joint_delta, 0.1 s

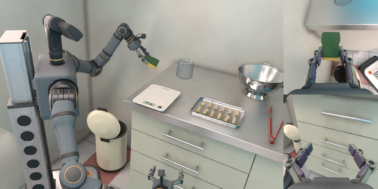R joints -5 57 68 149 -78 67, 481 -389 720, 49 87 -7, 87 -48 13, 106. L joints 44 41 110 58 -106 163, 571 307 958, 62 -23 -75, -56 -80 -22, 47. Torso joints 485. Camera 123 -1144 1543, 25 84 -49, 96 -26 5

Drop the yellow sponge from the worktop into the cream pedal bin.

R500500501500501500500 L398566540510518511499
